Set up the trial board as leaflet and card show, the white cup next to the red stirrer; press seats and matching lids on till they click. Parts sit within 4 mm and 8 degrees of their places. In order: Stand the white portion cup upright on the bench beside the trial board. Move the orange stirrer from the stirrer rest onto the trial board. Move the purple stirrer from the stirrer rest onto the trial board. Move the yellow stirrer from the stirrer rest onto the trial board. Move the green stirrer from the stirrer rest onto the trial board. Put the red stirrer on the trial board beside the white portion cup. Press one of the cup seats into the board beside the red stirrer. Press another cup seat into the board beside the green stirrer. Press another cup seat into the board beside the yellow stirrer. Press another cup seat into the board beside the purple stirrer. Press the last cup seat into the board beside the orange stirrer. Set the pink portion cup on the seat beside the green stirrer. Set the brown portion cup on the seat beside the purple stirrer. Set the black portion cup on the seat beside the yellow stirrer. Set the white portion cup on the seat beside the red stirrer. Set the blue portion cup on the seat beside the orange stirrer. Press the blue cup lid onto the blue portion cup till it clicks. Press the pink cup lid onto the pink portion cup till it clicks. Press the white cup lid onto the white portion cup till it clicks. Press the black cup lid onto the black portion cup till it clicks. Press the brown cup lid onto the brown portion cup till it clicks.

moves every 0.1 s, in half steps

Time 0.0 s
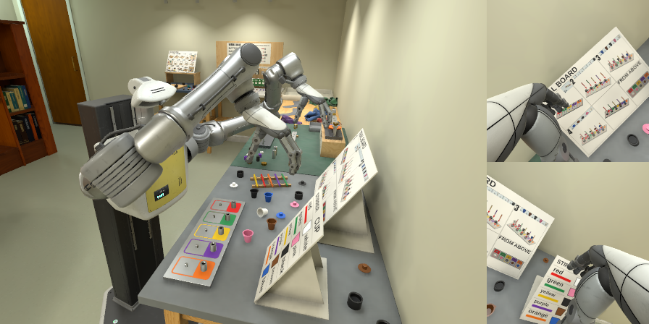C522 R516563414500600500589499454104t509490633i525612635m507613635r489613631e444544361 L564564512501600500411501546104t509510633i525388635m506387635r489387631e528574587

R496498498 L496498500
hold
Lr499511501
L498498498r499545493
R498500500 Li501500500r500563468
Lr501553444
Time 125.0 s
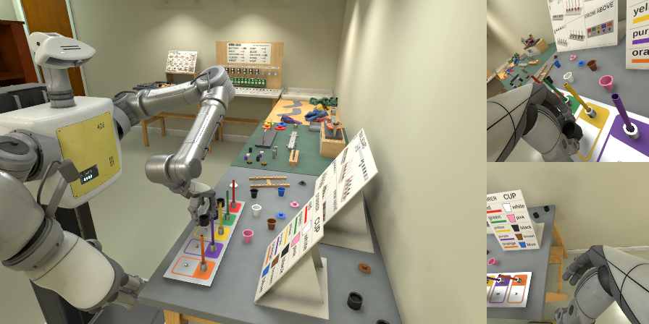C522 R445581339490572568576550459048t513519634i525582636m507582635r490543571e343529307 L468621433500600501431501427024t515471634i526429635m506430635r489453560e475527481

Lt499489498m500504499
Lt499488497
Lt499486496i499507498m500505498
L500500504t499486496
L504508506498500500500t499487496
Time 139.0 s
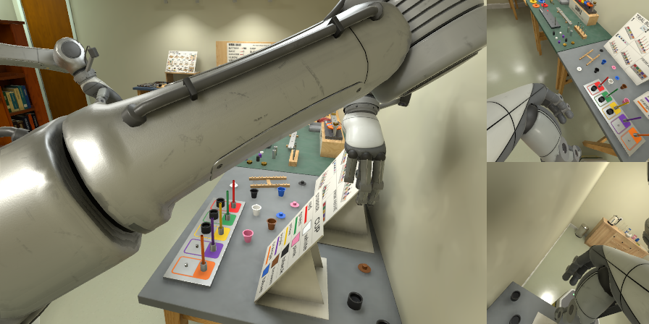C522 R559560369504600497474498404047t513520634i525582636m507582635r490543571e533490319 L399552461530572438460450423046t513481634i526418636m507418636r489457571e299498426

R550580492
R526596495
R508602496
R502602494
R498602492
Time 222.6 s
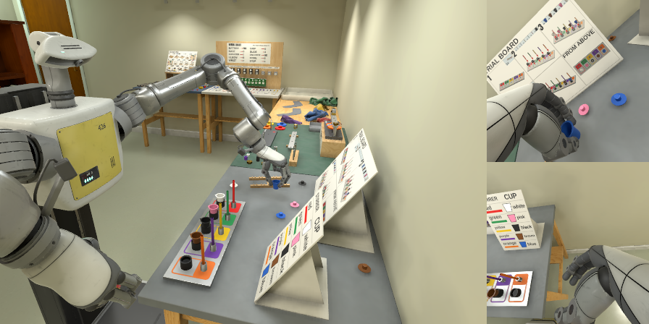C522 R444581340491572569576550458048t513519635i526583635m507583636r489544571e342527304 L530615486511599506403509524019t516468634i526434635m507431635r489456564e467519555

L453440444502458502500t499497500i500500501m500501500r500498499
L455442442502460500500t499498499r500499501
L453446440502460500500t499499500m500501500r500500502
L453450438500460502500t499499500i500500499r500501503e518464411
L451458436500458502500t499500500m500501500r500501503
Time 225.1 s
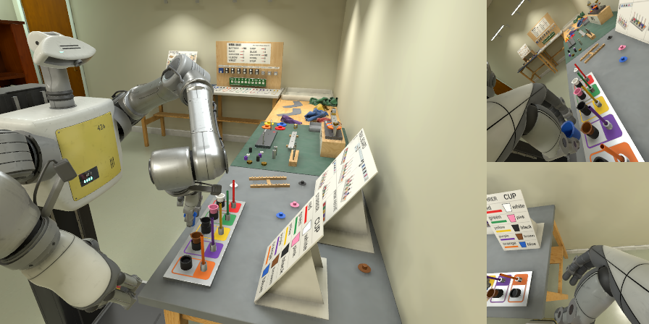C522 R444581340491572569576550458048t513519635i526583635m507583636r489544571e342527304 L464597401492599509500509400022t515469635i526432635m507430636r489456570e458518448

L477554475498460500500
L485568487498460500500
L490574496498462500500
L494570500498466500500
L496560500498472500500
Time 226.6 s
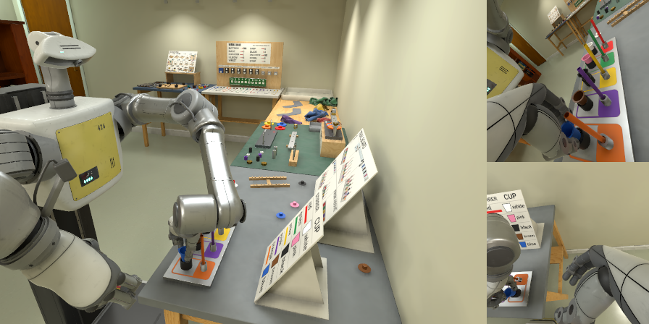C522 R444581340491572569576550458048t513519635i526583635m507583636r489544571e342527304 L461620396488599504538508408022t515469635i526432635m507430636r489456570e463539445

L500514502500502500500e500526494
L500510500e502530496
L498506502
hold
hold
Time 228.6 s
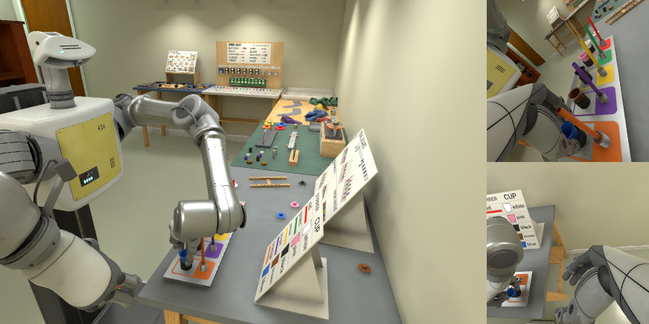C522 R444581340491572569576550458048t513519635i526583635m507583636r489544571e342527304 L461623396488599504537509407028t515472635i526429635m507427635r489456570e464542445

Lt499509500i500489500m500490500
Li500491500
Li500495500
hold
hold
hold
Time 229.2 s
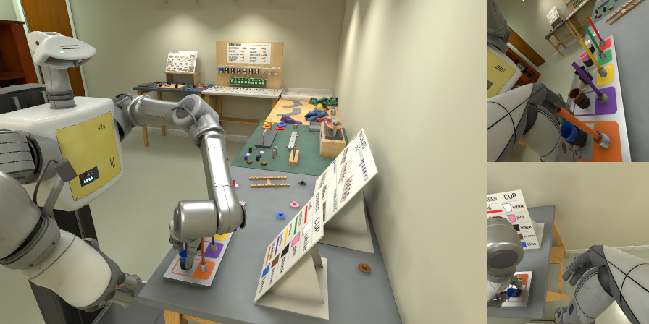C522 R444581340491572569576550458048t513519635i526583635m507583636r489544571e342527304 L461623396488599504537509407047t513481634i526417636m507417635r489456571e464542445

L498484502
L498458502
L500428502
L498406506
L511404518500506500500
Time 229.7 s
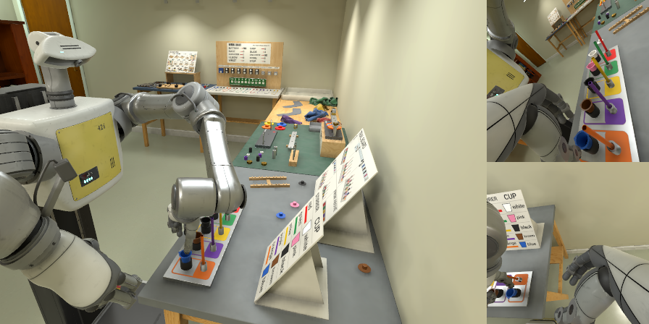C522 R444581340491572569576550458048t513519635i526583635m507583636r489544571e342527304 L461608397488599504537508407047t513481634i526417636m507417635r489456571e464534447

L536416534500516498500
L558440551498526498500
L575464565498532498500e514456541
L581484572498536498500
L581494574500538496500e512464542
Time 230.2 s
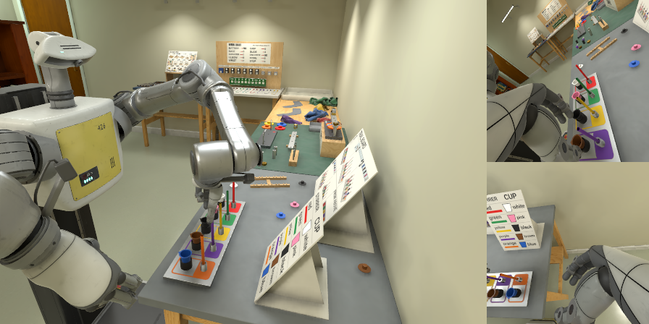C522 R444581340491572569576550458048t513519635i526583635m507583636r489544571e342527304 L478597411490599504512505401047t513481634i526417636m507417635r489456571e467521458

L579498575500538496500e506460542
L577498575498538496500e508462546
L579500575498538496500
L583498574498538494500
L583504572498538494500
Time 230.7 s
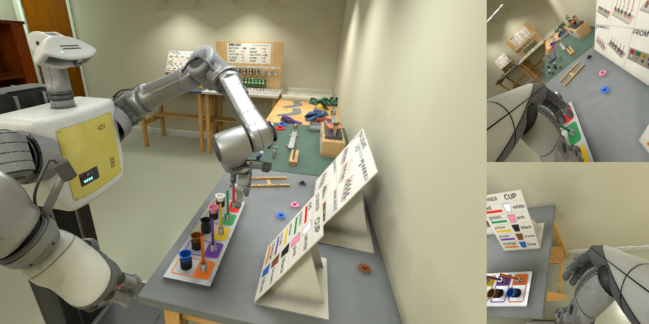C522 R444581340491572569576550458048t513519635i526583635m507583636r489544571e342527304 L499597429495600505479503402047t513481634i526417636m507417635r489456571e470511473

L577510571498538496500
L573524571498536496500
L573538573498534496500
L573554569498534496500
L569566565498532498500
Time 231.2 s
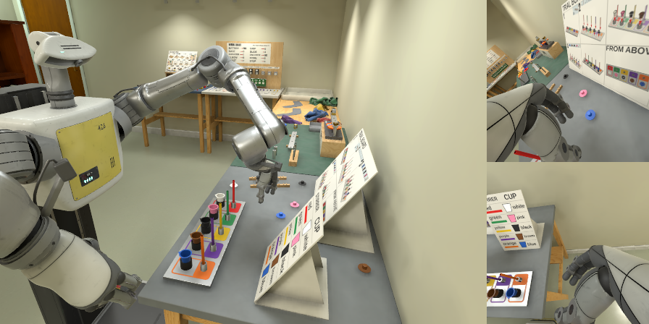C522 R444581340491572569576550458048t513519635i526583635m507583636r489544571e342527304 L519606446498600504450502414047t513481634i526417636m507417635r489456571e476512489

L563572559496530498500
L559576555496530498500
L550568550496526496500
L540552540498520496500
L523532527498512498500
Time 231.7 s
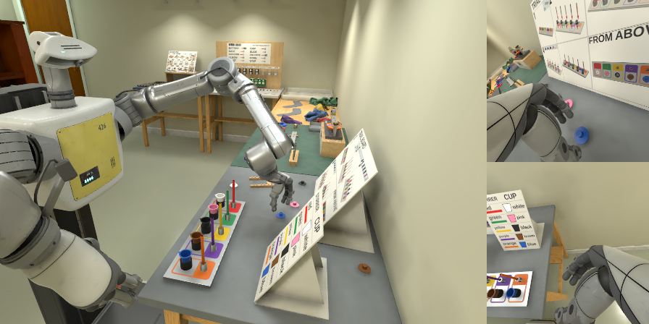C522 R444581340491572569576550458048t513519635i526583635m507583636r489544571e342527304 L532623458499600502432501427047t513481634i526417636m507417635r489456571e481521500

L509514512
hold
hold
hold
L500506504t501494500i500504500m500504500
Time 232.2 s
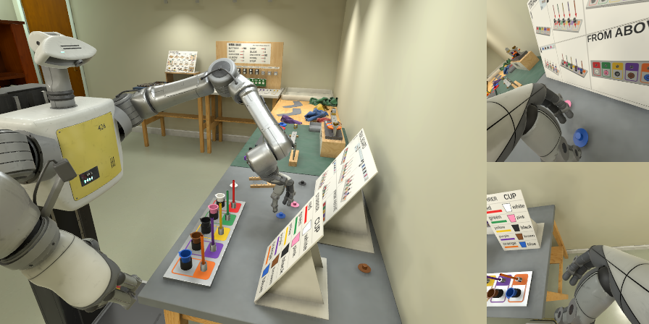C522 R444581340491572569576550458048t513519635i526583635m507583636r489544571e342527304 L533624459500600501431501427047t513481634i526417636m507417635r489456571e481522501

L498514504500500498500t502491500i500507500m500507500
L498520504t502489500i500510500m500510500
L498524502t501495500
L498522502t501496500i500506500m500505500
L498520502t500497499i500502499m500502499
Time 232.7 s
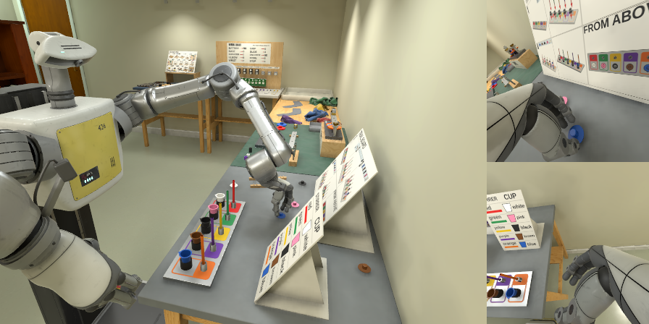C522 R444581340491572569576550458048t513519635i526583635m507583636r489544571e342527304 L533629459500600501431501427025t515470634i526429636m507428635r489456571e482525500

L498510502t501485496i499507498m500507498r500500498
L498504502t500499500i500502500m500502500r500501500
Lt500495499i499503500m500503500r500500499
Lt499506502i500497501m500498501r500500501
Lt499503501i500500501m500501501
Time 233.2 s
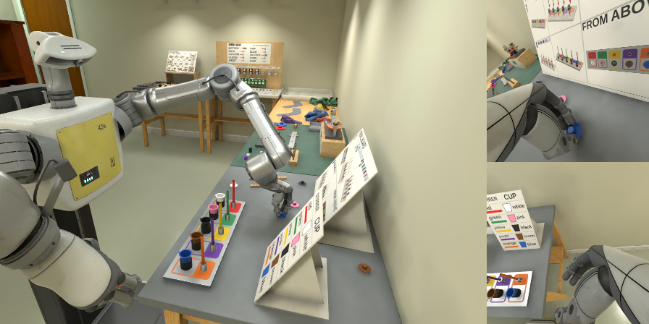C522 R444581340491572569576550458048t513519635i526583635m507583636r489544571e342527304 L533631459500600501431501427015t516464633i525432635m507432635r489456570e483526499

Lt500500501i501503500m500504500
Lt501496500i500505500m500505500
Lt501495500i500506500m500505500
Lt501496500i500505500m500505500
Lt500501500i500500499m500505500
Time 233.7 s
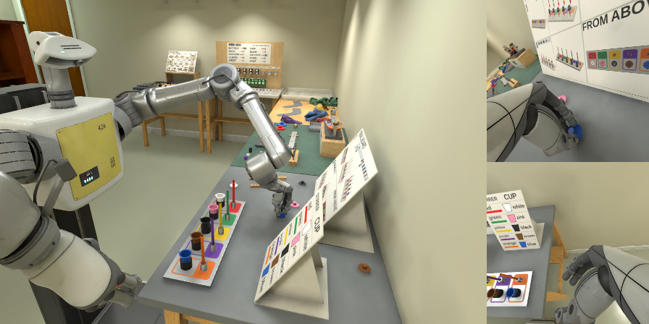C522 R444581340491572569576550458048t513519635i526583635m507583636r489544571e342527304 L533630459500600501431501427009t516463635i526436636m507439635r489456571e483526500

Li500499499m500505500
Lm500505500
Lt500496499i500501500m500500499
Lt501491498i499504499m500501498r500500498
Lt501493499i499503500m500500499r500500497
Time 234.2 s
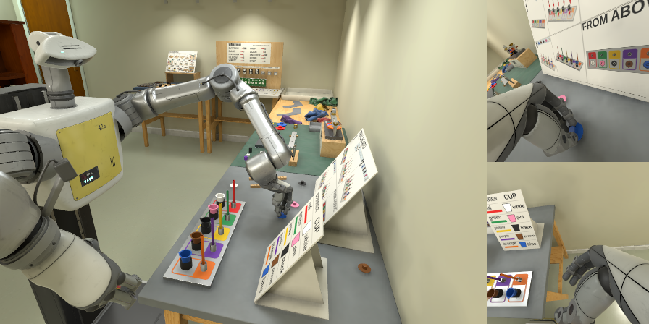C522 R444581340491572569576550458048t513519635i526583635m507583636r489544571e342527304 L533630459500600501431501427005t517461634i526436635m507443634r489456570e483526500

L496494500t500496499r500500497
L488472495t500497499i500503499r500500497
L477448485t500497499i500505499m500501500r500500497
L459428470t500496499
L444418454t500495499i499504499r500499498
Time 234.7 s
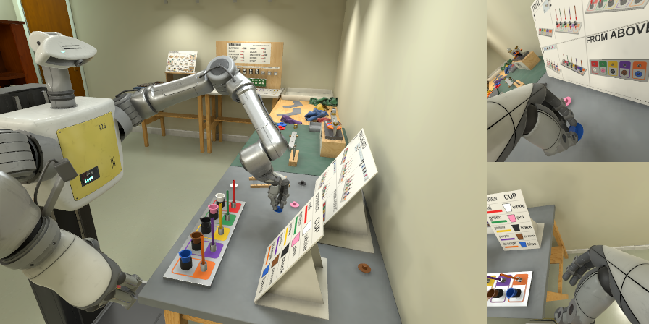C522 R444581340491572569576550458048t513519635i526583635m507583636r489544571e342527304 L527620454501600501431501427004t517460634i526437636m507444634r489456565e480520499

L438410447t500494498i499504498m500501499r500499498
L437410445t500493498i499505498m500502499r500499497
L433416441t500492497
L425428435t500492497i498507498m500502499r500499498
L419448434t500491497r500499498e472466447
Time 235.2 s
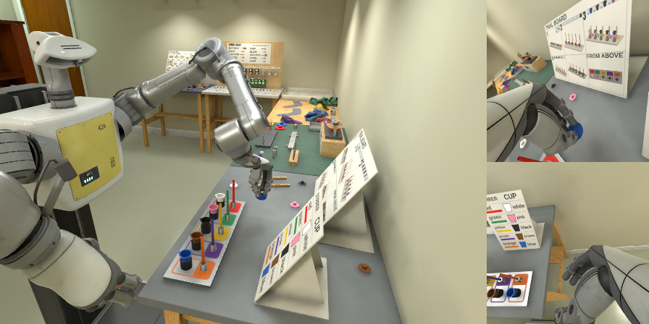C522 R444581340491572569576550458048t513519635i526583635m507583636r489544571e342527304 L512600440501600501431501427002t517459633i526436635m507445633r489455562e473506493

L417466434t500492498e473476441
L411482432t500492498r500499499e475488435
L407492430t500492498e475496431
L409498426t500492497i499508497m500501500e475502425
L413500424t500491497i499509497e472506421
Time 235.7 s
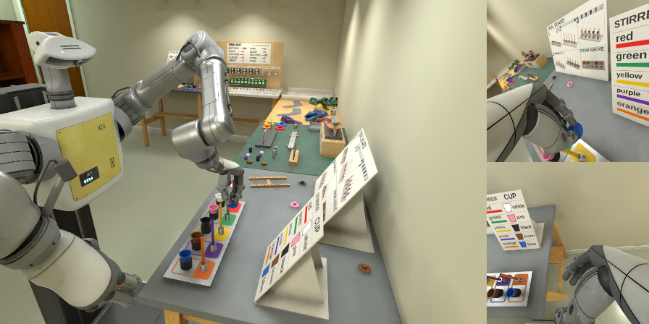C522 R444581340491572569576550458048t513519635i526583635m507583636r489544571e342527304 L488596420501600501431502427001t517459634i526436635m507446633r489453560e466502476

L413500424t500491497e468510421
L409502424t500491498i498508498e464512420
L409508426t500491498e462516422
L411520432t500491498m500501500e462524422
L427550445498500502500t500490497i498510497m500502500e473544427
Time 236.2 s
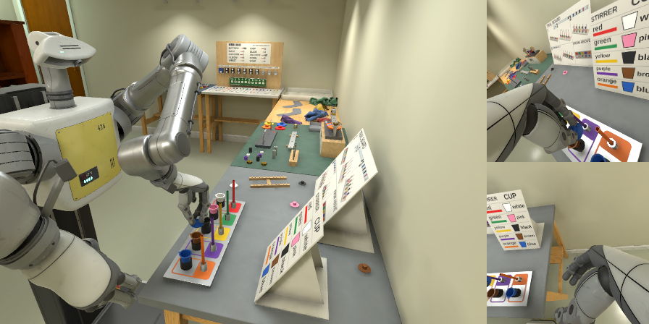C522 R444581340491572569576550458048t513519635i526583635m507583636r489544571e342527304 L465599400501600502431502427001t517459634i526436636m507447633r489453560e456505456

L448576458t500490497
L473580479t500490497
L490564494t500490496
L498536502t500490496
Lt500490497
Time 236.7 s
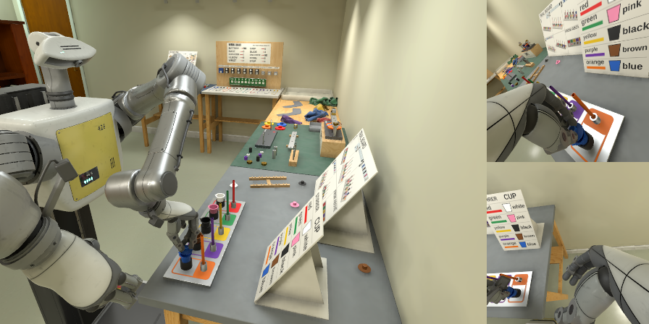C522 R444581340491572569576550458048t513519635i526583635m507583636r489544571e343527304 L460615396500600501431501427001t517459634i526436636m507448633r489453561e455516446

Lt500490497
Lt500490497
L498498504500500498500t500489497
L494502506500500492500t500489497
L490506506497500488500t500490497
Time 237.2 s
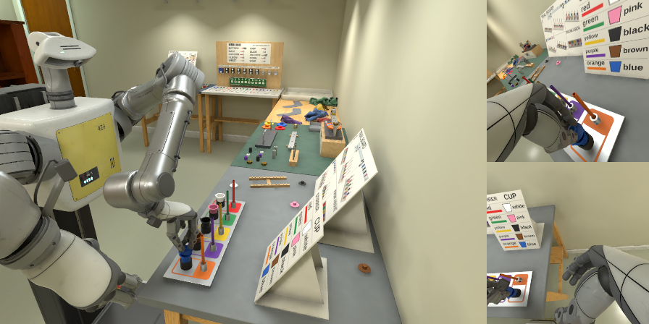C522 R444581340491572569576550458048t513519635i526583635m507583636r489544571e342527304 L460615396503600501431503427000t517459635i526436636m507448633r489453561e454516445

L492504506498500490500t500490497
L496500504t500490497
Lt500490497
Lt500490497
Lt499490496i498510496
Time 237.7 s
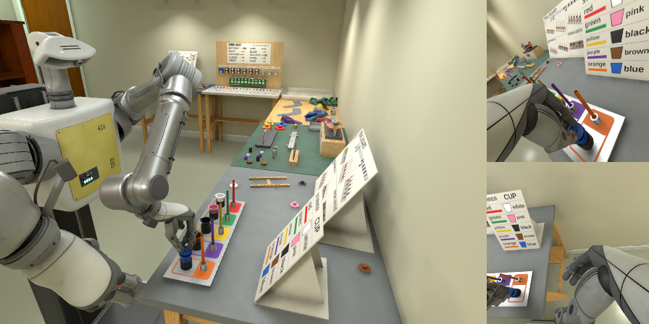C522 R444581340491572569576550458048t513519635i526583635m507583636r489544571e343527304 L459616397506600500432504427001t517459635i526436636m507448633r489453561e453515444

L498504502500500498500t499490496
L496508502t499490497
L496510502t499489497i498510497
L498510502t499489497
L500510504t499489496
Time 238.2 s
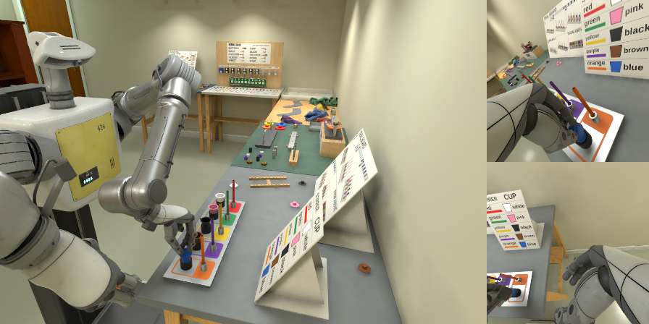C522 R444581340491572569576550458048t513519635i526583635m507583636r489544571e342527304 L459618396507600500432505427000t517459635i526437636m507448633r489453561e453516443

L498514506t499489496i498509497
Lt499489496
Lt501488496i498508497
L500506504
L500500504
L500496504500500500500
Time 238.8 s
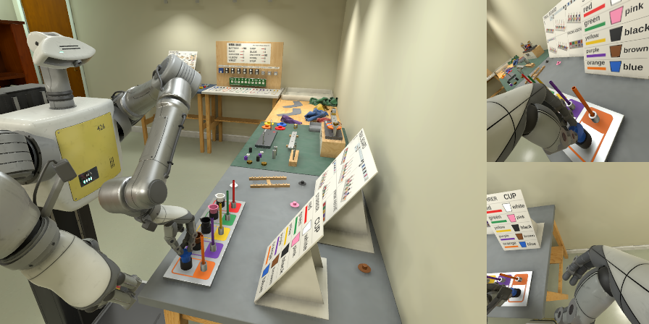C522 R444581340491572569576550458048t513519635i526583635m507583636r489544571e343527304 L459618396507600499432505427000t517459634i526437636m507448633r489453561e453516443

L500492504
L498492504
hold
hold
hold
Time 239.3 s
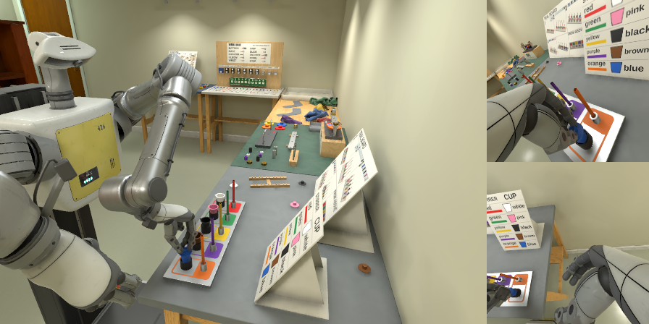C522 R444581340491572569576550458048t513519635i526583635m507583636r489544571e342527304 L459617397507600499432504427000t517459634i526437636m507448633r489453561e453516443

hold
L500504502t501489496
L500508500502500500500t501489496
L498506500t501489496
Lt501488497
Lt501489497
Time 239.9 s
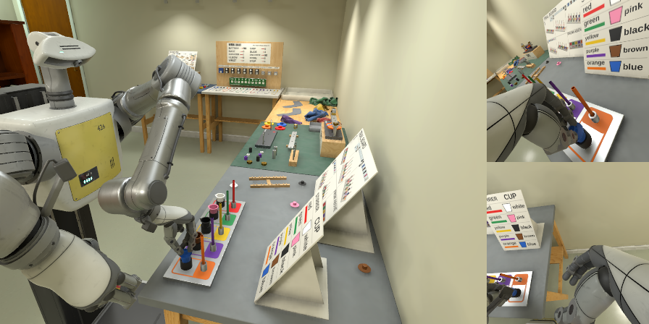C522 R444581340491572569576550458048t513519635i526583635m507583636r489544571e343527304 L459618396507600500432505427000t517459634i526436636m507448633r489453561e453517443

Lt501489497
L500502502t500492497i499507498
Lt500497499i500502499
Lt500501500i500499500
Lm500499500
Lt500501500i499499500m500498500
Lt500502500
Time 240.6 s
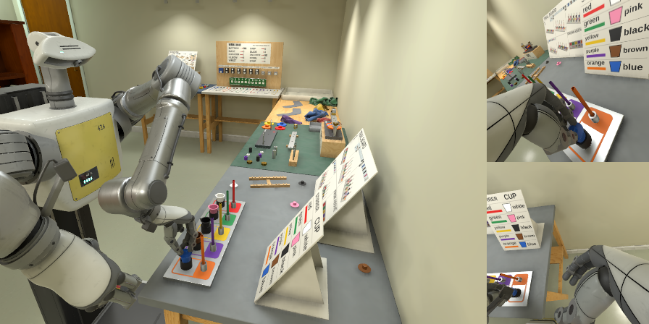C522 R444581340491572569576550458048t513519635i526583635m507583636r489544571e343527304 L459618396507600500432505427002t517459634i526435636m507448633r489453561e453517443

Lt499504500i500497500m500496500
Lt499508500i500494499m500488501r500501503
Lt498513500i500490499m500480501r500501506
Lt498514500i500490499m500485502r500501506
Lt499507500i500497500r500501506
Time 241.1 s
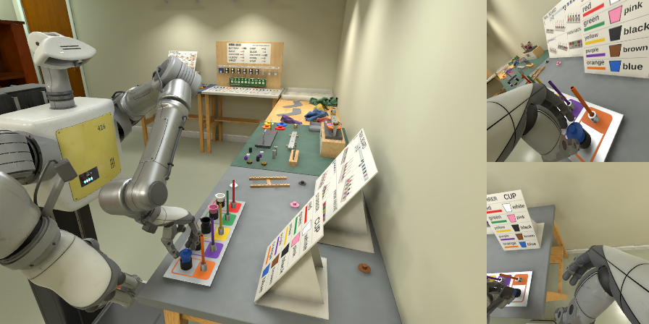C522 R444581340491572569576550458048t513519635i526583635m507583636r489544571e343527304 L459618396507600500432505427028t515471634i526425635m507429634r489455566e453517442

Lt500500501i500502500m500499501r500502505
Lt500497501i500505501
Lr500501502
L498494502t500498500
L498470504
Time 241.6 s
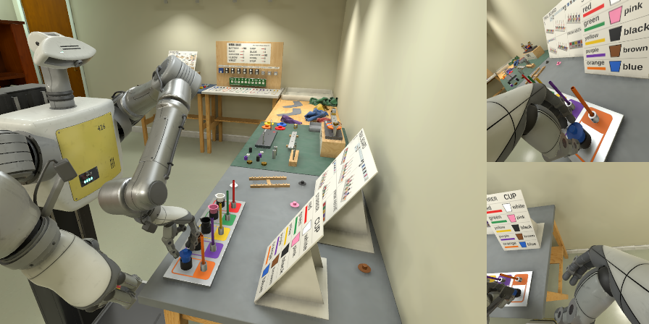C522 R444581340491572569576550458048t513519635i526583635m507583636r489544571e342527304 L459618396507600500432505427026t515471635i526429636m507428635r489457571e453517442

L496440504e505474520
L502410510e514462537
L515398519500500502500
L542412542
L565442563500500502500
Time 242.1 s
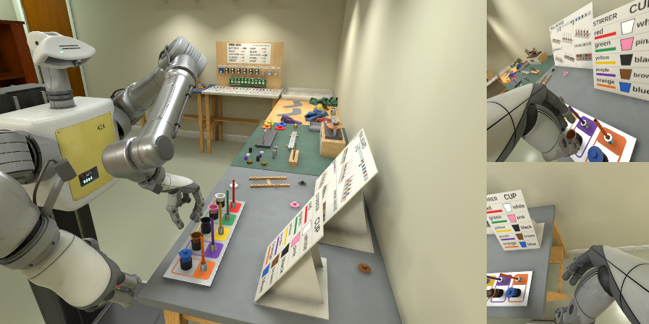C522 R444581340491572569576550458048t513519635i526583635m507583636r489544571e343527304 L465597402507600500431504427026t515471635i526429636m507428635r489457571e456506453

L579472577500500504500
L586490578
L588500578
L592502578502500500500
L590500580
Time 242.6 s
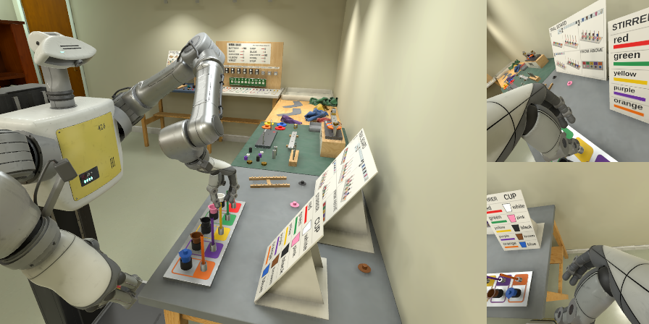C522 R444581340491572569576550458048t513519635i526583635m507583636r489544571e342527304 L487595421504600500431503428026t515471635i526429636m507428635r489457571e466503475

L590498580e527502573
L588498582500500502500e523504571
L586498582e519506571
L586500582
L584504580
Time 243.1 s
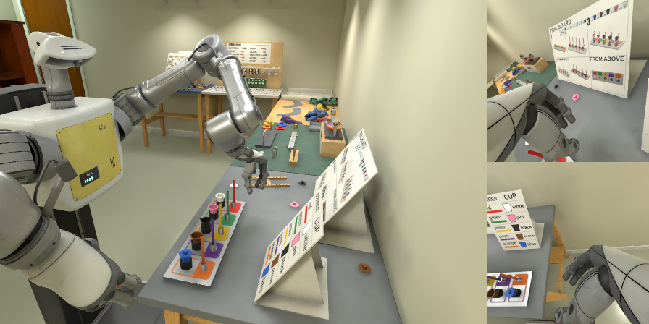C522 R444581340491572569576550458048t513519635i526583635m507583636r489544571e342527304 L508595440502600500431502428026t515471635i526429636m507428635r489457571e472504495

L586516580500500500500
L588530582
L581546576500500502500
L575558571
L569566565
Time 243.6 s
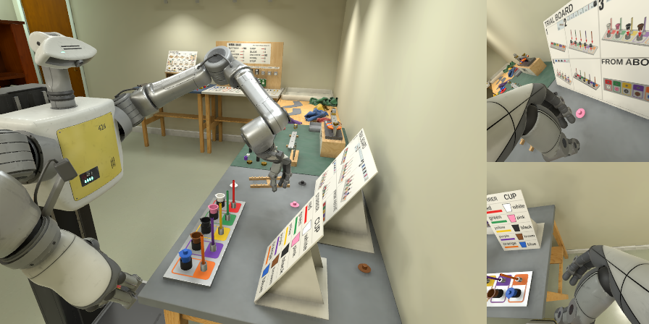C522 R444581340491572569576550458048t513519635i526583635m507583636r489544571e342527304 L531606461500600501431501428026t515471635i526429636m507428635r489457571e478512509

L569568563
L567568561500500500500e521554513
L565564559
L554552552
L538538540
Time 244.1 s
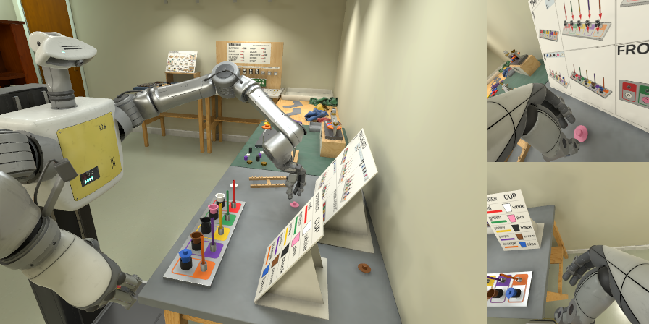C522 R444581340491572569576550458048t513519635i526583635m507583636r489544571e342527304 L547622475499600501431500428026t515471635i526429636m507428635r489457571e482525514

L519518521
hold
hold
hold
hold
hold
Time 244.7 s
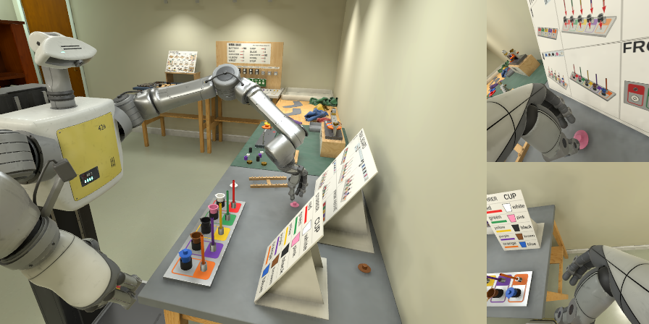C522 R444581340491572569576550458048t513519635i526583635m507583636r489544571e342527304 L549623477500600501431501428026t515471635i526429636m507428635r489457571e483527515

L496516502t500497499i500502499m500503500
L494530502500498502500t501495499i500504499m500502500
L494536502t500498500i500502500m500501500
L498526500i500499500
L498516500t500496499i500502500m500503499r500500499
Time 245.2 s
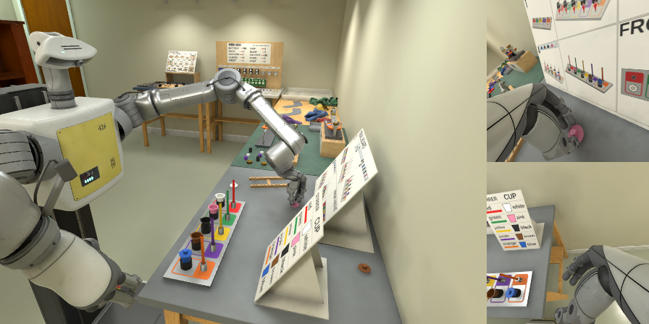C522 R444581340491572569576550458048t513519635i526583635m507583636r489544571e342527304 L548629477499600501432500427020t516467634i526431635m507430635r489457571e484531514

Lt500501500i500500501m500501500r500500501
Lt500501500i500500501r500500501
Li500499500
Lt500499500i500504499m500501500
Lt501496500i500507499m500504500
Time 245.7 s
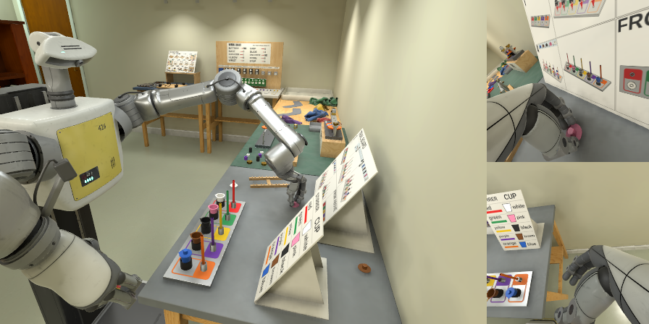C522 R444581340491572569576550458048t513519635i526583635m507583636r489544571e342527304 L548630476499600501432500427018t516467634i526433635m507432635r489457572e484532514

Li500506500r500500499
Lt501496500i500505500m500504500
Lt500501500i500499500m500505500
Li500499500
Lm500505500
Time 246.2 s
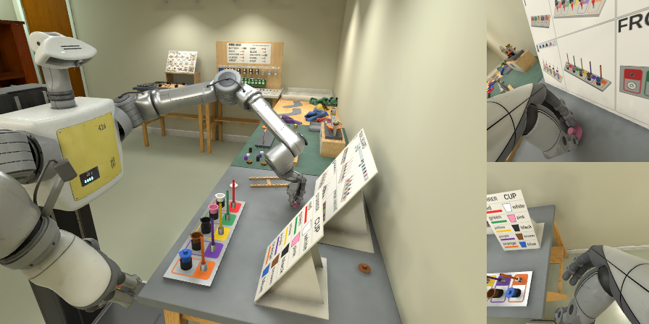C522 R444581340491572569576550458048t513519635i526583635m507583636r489544571e342527304 L548630476499600501432500427011t516465634i526437636m507439635r489457571e484532514

Lm500505500
Lm500505500
Lt500498500i500502500m500500499
Lt501493499i499504499m500501499r500500499
Lt501489497i499506498m500503498r500500497
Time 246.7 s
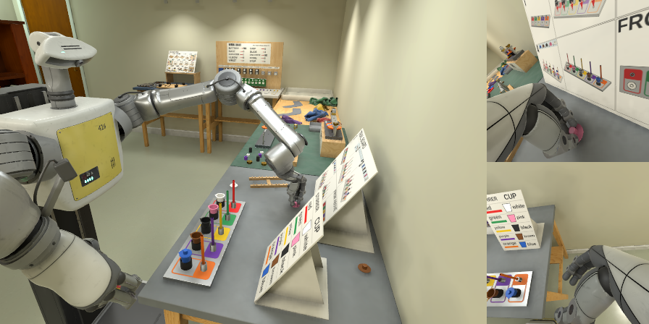C522 R444581340491572569576550458048t513519635i526583635m507583636r489544571e342527304 L548630476499600501432500427007t516463634i526438636m507443634r489457570e484532514

L494490502t501489497i499506498r500500497
L488468501t501489497i499507498m499504499r500500497
L478442497t501490497r500500497
L460420494t501490497r500500497
L444406493t501489497i498508497m500502499r500500497
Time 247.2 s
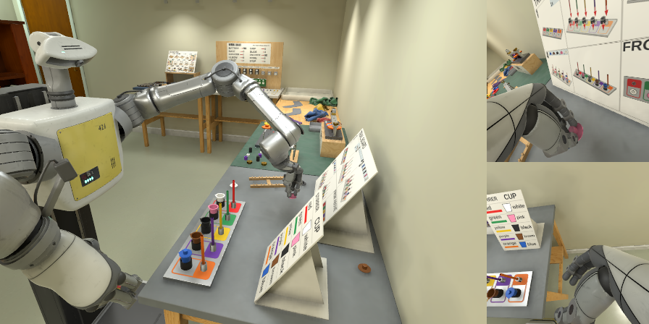C522 R444581340491572569576550458048t513519635i526583635m507583636r489544571e342527304 L543618475500600501432500427003t517462634i526438636m506447633r489457565e482524516

L439402487500500500500e471428513
L439406483t501489497r500499497
L433412479
L425420477
L413436474t501489497r500499498
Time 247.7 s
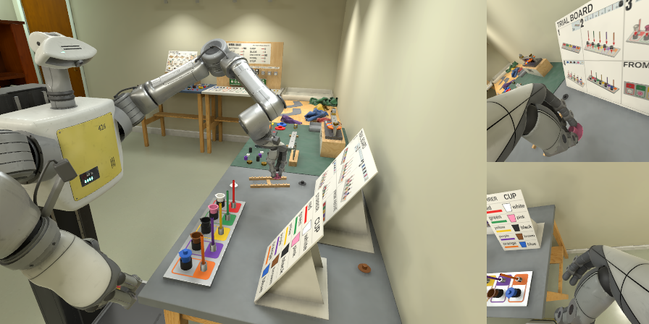C522 R444581340491572569576550458048t513519635i526583635m507583636r489544571e342527304 L526596470501600501431501427002t517462634i526438636m506448633r489456562e474507520

L403452470t501489497
L394472467t501489497r500498499
L392484467500500502500t501489496e485468473
L392492467t501489496e486470467
L391496469t501490496e488476462
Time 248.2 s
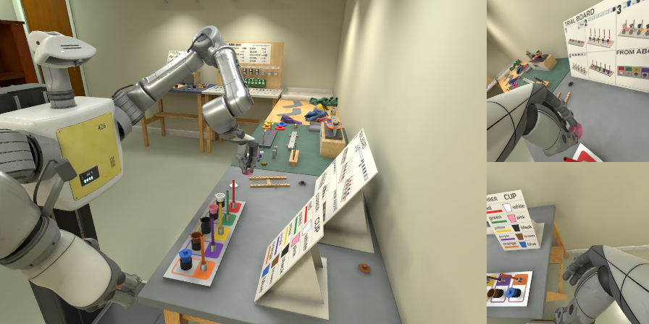C522 R444581340491572569576550458048t513519635i526583635m507583636r489544571e342527304 L499590461501600500431501427002t517461634i526437636m506448633r489453561e468497516

L389502471t501490497e490482456
L391514471t501490497
L401536472t501489497
L419562476t501489497
L445588482t501489497
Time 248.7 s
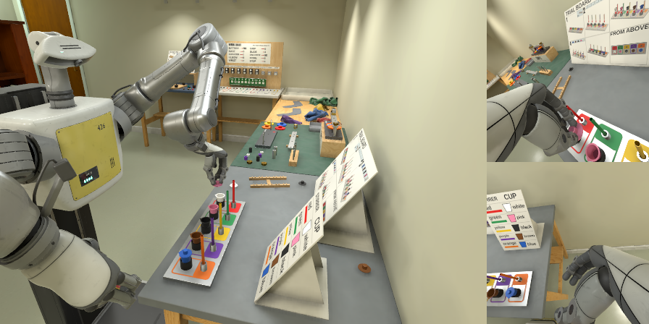C522 R444581340491572569576550458048t513519635i526583635m507583636r489544571e342527304 L475599454501600501431501427002t517461634i526438636m506448633r489453561e468496502

L469598489t500491497i499508498e531556433
L490582496t500490497
L498552498t501489496
L498522502t501488496i498509497m500501500
L498506502t501490497i498508498
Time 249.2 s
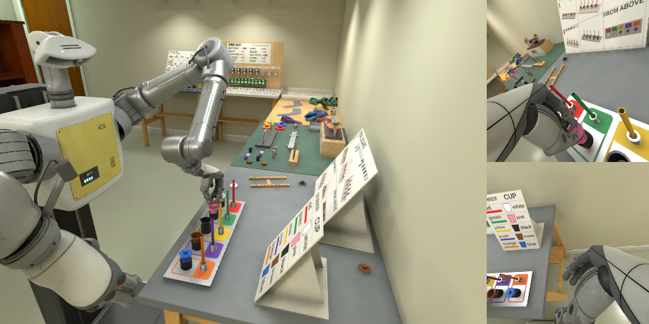C522 R444581340491572569576550458048t513519635i526583635m507583636r489544571e342527304 L473614452500600501432501427002t517461634i527438636m506449633r489453561e473506492

Lt500494498i498507498m500499501
Lt500495499m500498502r500501501
Li498506498r500501502
Lt501493498r500501502
L498502506504500498500t501494498i499505499r500501502
